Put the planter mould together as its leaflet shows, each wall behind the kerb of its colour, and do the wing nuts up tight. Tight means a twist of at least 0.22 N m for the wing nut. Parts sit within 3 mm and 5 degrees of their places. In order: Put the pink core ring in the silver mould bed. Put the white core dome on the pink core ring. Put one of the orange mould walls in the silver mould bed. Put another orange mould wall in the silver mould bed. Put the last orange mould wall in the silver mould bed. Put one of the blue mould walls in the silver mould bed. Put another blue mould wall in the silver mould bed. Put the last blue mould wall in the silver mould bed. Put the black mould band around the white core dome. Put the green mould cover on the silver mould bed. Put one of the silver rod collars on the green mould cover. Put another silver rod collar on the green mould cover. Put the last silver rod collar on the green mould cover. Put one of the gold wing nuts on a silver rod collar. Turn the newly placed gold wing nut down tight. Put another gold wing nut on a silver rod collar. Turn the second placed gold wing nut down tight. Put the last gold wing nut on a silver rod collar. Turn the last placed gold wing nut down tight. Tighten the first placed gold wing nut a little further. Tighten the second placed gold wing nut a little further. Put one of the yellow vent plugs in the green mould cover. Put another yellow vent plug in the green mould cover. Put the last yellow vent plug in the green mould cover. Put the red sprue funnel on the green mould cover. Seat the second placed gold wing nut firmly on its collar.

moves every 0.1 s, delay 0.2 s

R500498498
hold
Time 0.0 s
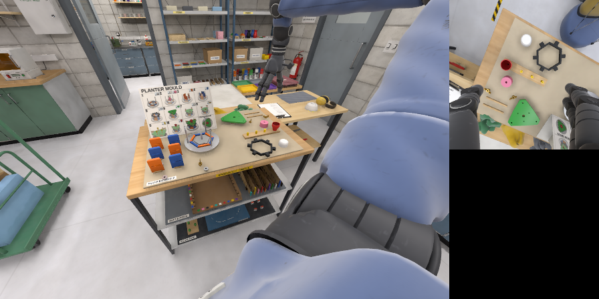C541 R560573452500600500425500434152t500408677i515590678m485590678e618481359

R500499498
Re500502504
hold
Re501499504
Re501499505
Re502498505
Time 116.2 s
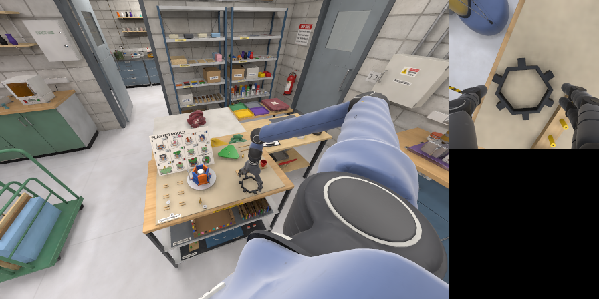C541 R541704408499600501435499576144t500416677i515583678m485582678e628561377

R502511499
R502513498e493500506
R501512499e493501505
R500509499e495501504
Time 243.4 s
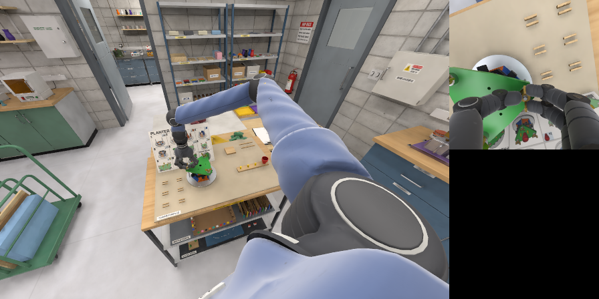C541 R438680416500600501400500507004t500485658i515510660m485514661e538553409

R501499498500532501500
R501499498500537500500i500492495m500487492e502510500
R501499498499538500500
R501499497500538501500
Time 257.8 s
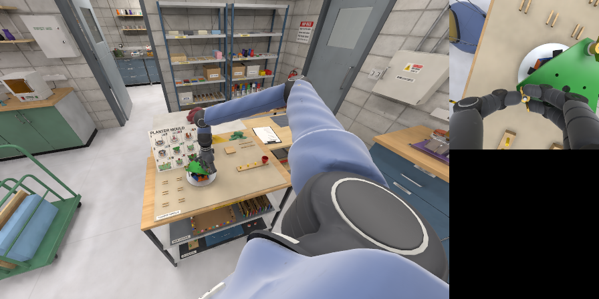C541 R473678409500600500445500584005t500485658i515507659m485517661e573555405

R503500498501510500500
Rt500509496i500495496
hold
Rt500507497i500497498m500485492
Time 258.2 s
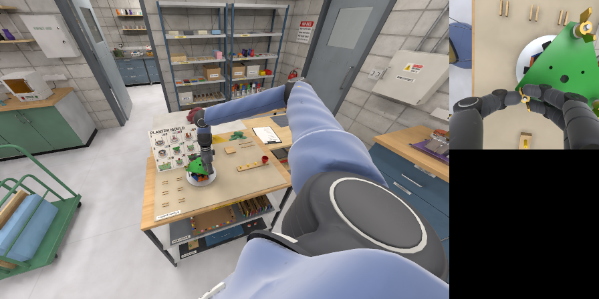C541 R472678408500600500462500592005t500484658i515506658m485518661e574556405

Rt500502499i500499500m500494497
Rt500499500i500502501m500501500
R503499498t500498500i500503501m500502500
Rt500497500i500505501m500502500
R502499498t500496500i500505500m500502499
R502496498t500488501i500520501m500509498
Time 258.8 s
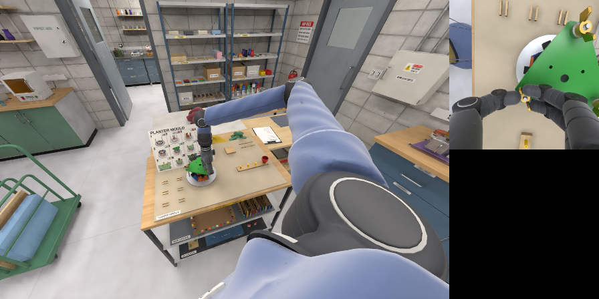C541 R472678408500600500462500593009t500483659i515507659m485522662e574556405

R502487498t500491501i500522501m500510498
R501479498500499500500t500494500i500517501m500507498e504490499
R499479498500492500500i500505501m500499500
R498483498500483500500i500499501m500496500
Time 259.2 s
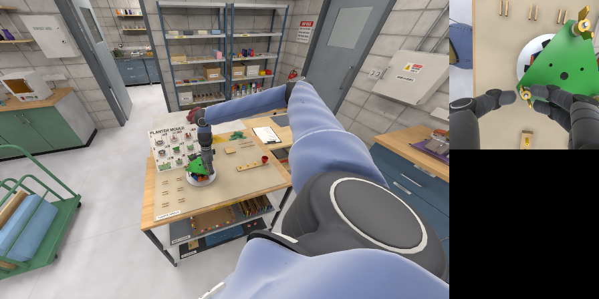C541 R473674408500600500462500593035t500472659i515528659m485531660e575554404

R500489498500469500500
R500492499500458500500i500498500m500497500e501494500
R500495499500454499500e498493500
R500495499500453499500m500499500e498494500
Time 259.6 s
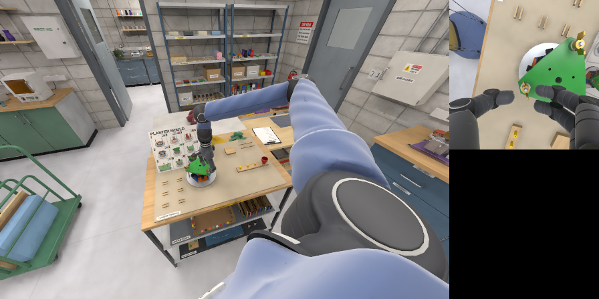C541 R473671408499600500433499574033t500472659i515527660m485528660e576552405

R500496498500453500500e501497499
R499493499500453500500e501495500
R499494499500453500500e498495500
R499496498500453500500e498495500
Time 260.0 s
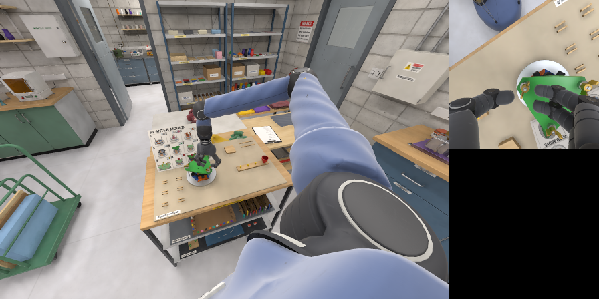C541 R473666408499600500401499512032t500472659i515527660m485527660e575546404

R499496499500453500500e499497500
R498494500500453500500e498495500
R498496499500453500500e497496501
R497495500501454500500e497495501
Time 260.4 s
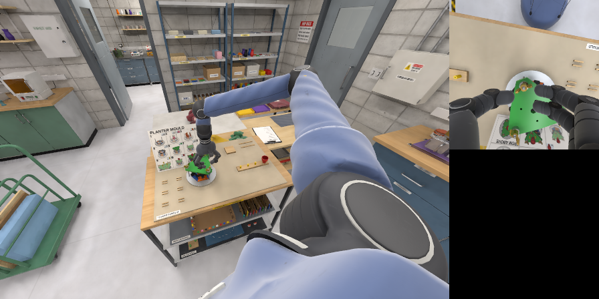C541 R472665409499600500423499436032t500472659i515527660m485527660e574544404

R497498501501463500500
R497505500500481500500
R497508500500495500500
R499511499
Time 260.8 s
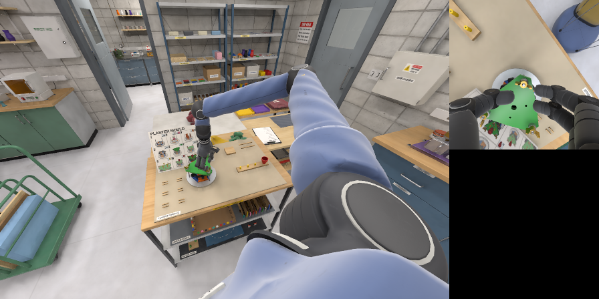C541 R471667409500600500464500407032t500472659i515527660m485527660e572545405

R500509498
R501504498
hold
hold
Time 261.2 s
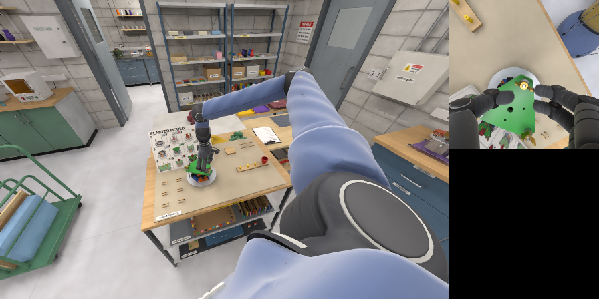C541 R471671409500600500466500406032t500472659i515527660m485527660e571546405

hold
hold
R499505499500498500500
R499511498501496500500
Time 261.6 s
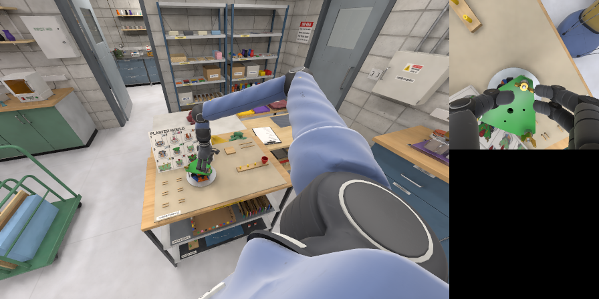C541 R471671409500600500466500406032t500472659i515527660m485527660e571546405

R500513498
R500512498
R500510498
R500507498500500500500
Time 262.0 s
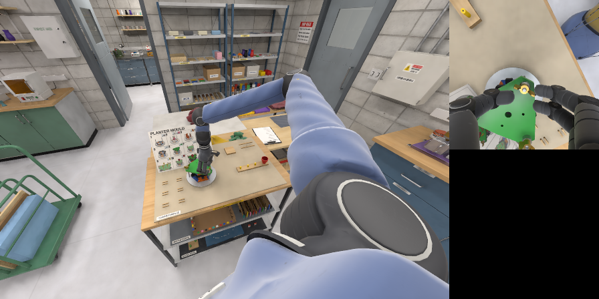C541 R471677409500600501469501405032t500472659i515527660m485527660e570549406

R500503498
hold
hold
Rt500504500i500496500m500496500
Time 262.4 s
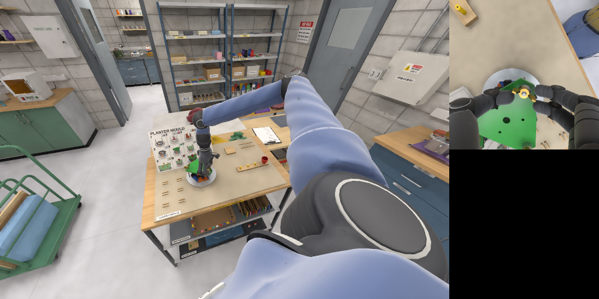C541 R471680409500600501469501405032t500472659i515527660m485527660e570550406

Rt500505500i500495500m500495500
Ri500495500m500495500
Rt500503500i500495500m500495500
Rt500503500i500495500m500495500
Rt500503500i500495500m500495500
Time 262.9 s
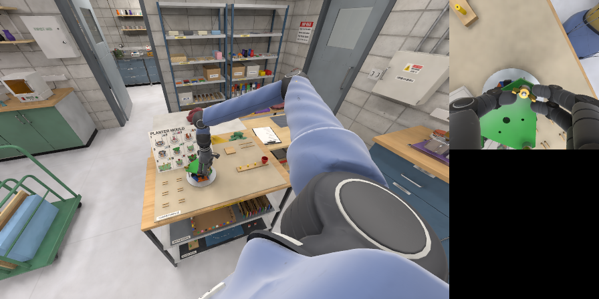C541 R471680409500600501469501405022t500477659i515521660m485521660e570550406

Rt500504500i500495500m500495500
Rt500504500i500495500m500495500
Rt500504499i500495500m500495500
Rt500505499i500500499m500495500
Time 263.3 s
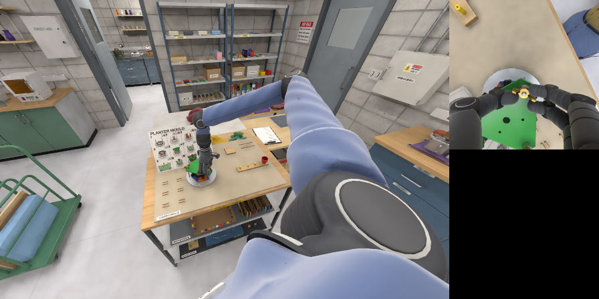C541 R471680409500600501469500405012t500481659i515515660m485515660e570550406

Rt500500499i500500499m500495500
Rm500495500
Rt500503498i500497499m500499499
Rt500508496i500493497m500497497
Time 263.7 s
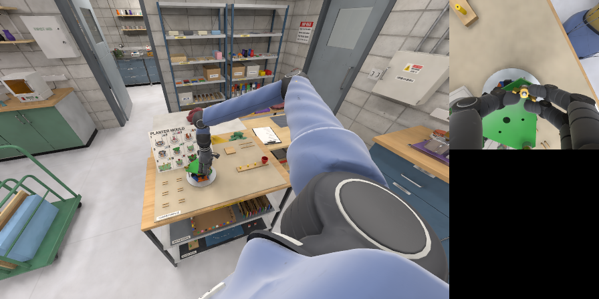C541 R471680409500600501469500405008t500481659i515516660m485508660e570550406

Rt500513493i500490495m500494495
R500498499500502500500t500511494
R500498499500515500500t500508496i500492497m500499500
R500499499500527500500t500508496i500490496m500500501e502503500
R500499499500521500500t500510495i500489495m500499501
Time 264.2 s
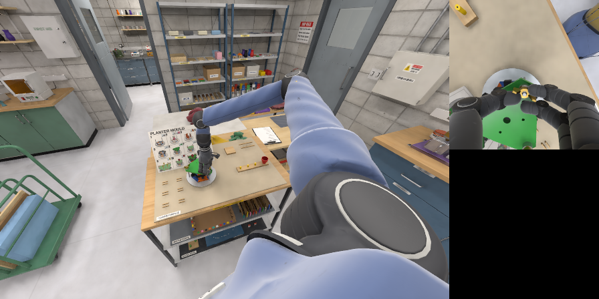C541 R471680409500600500465500406003t500484659i515516660m485503656e570551406

Rt500511494i500488494m500498499
Rt500512493m500497498
hold
R501499498501505500500t500513492i500486493m500497499
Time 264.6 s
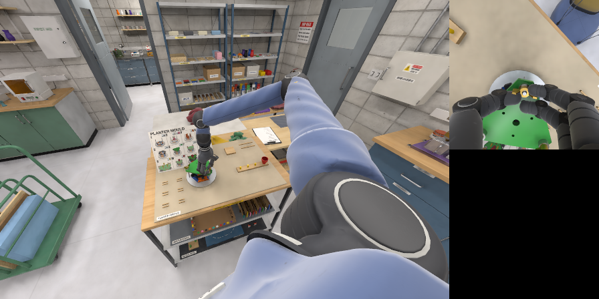C541 R471680410500600500445500416003t500484659i515516661m485503656e570551406

R501499498501519500500t500513493
R502499499501532500500
R502499499501525500500
hold
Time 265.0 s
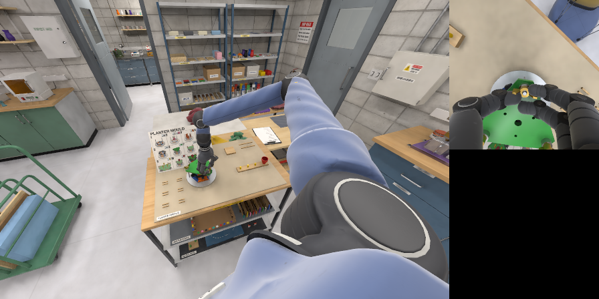C541 R471680410500600500427500431001t500484659i515516661m485500655e571553405

hold
R500499497500503500500
hold
Rt500513492i500484492m500499500
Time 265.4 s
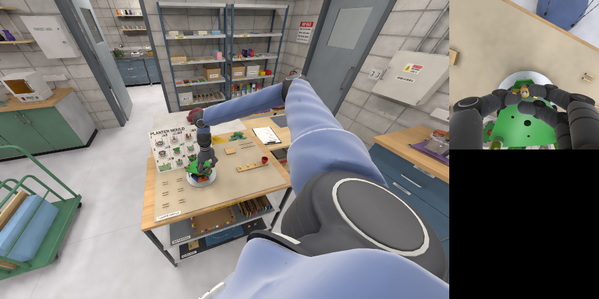C541 R471680410500600500423500436001t500484659i515516661m485500655e571553405

Rt500510495i500488495
Rt500504498i500496498
R500498497t500499500i500501500m500501500
Rt500498500i500502500m500503500
Rt500496500i500504500m500504500
R501497498t500495500i500506500m500505500
R501494498t500487501i500512499m500516502
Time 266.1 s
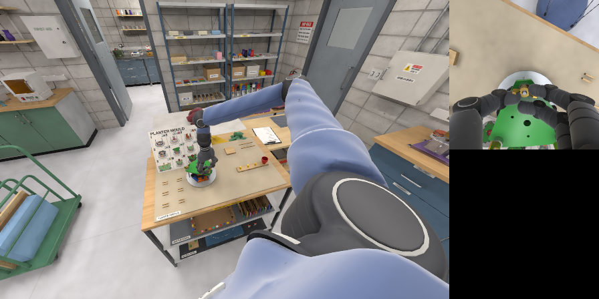C541 R471680410500600500423500436003t500483659i515516661m485502655e571553405

R501486498t500481501i500515499m500523504e504494499
R500477498t500479501i500518499m500521504e504489499
R494472500501500500500t500486500i500517499
R485475502500496500500t500494502i500501500m500505501
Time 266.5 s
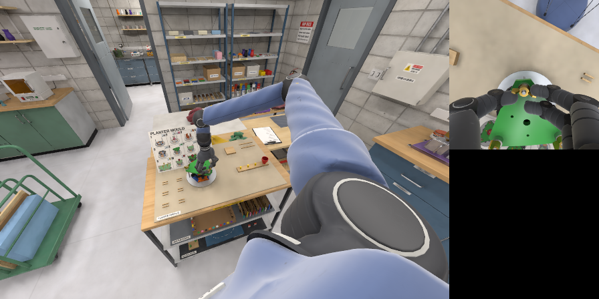C541 R471676410500600500422500437031t500469660i515527660m485519658e572549405

R472484504500490500500t500504501i500491499m500499499
R461490506500484500500t500507499i500494501m500502501
R453493508500479499500t500507498i500497501e453493507
R450493508500476499500m500502501e450493506
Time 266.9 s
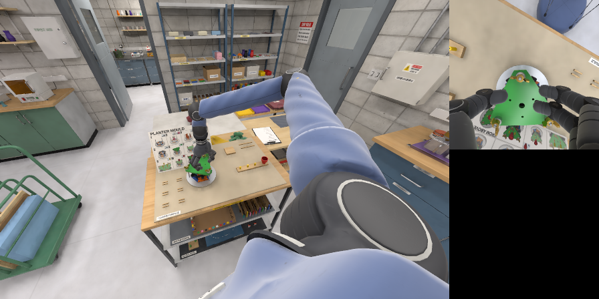C541 R462668412499600501430500429042t500463661i515529659m485526659e561547407

R454493507501479500500t500502499e455495503
R463496505501486501500t500505498i500497499m500497499e464497502
R474502503501492501500t500502500i500499500m500501500
R483508502m500501500
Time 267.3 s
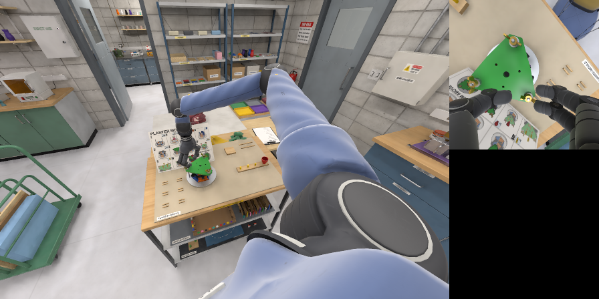C541 R441666416500600500457500410036t500469658i515528660m485528660e543543409

R492514500i500501500
R497510499500500500500
R499504499
R500500498
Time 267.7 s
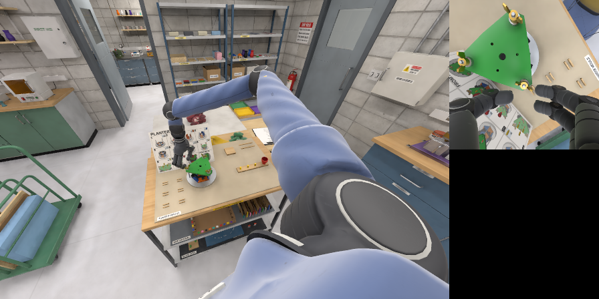C541 R436671417500600500460500408036t500470659i515528660m485528660e537547409

hold
hold
hold
R501506499
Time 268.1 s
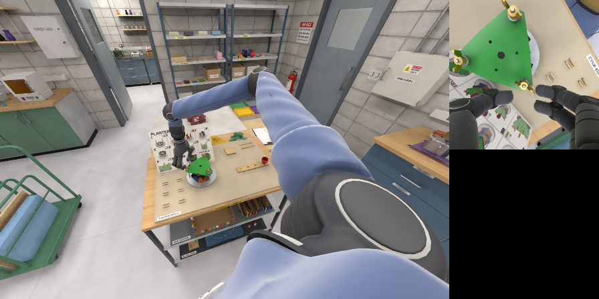C541 R436672417500600500460500408036t500470659i515528660m485529660e537547409

R501512499501499500500
R501514498
R500513498
R500511499500500501500
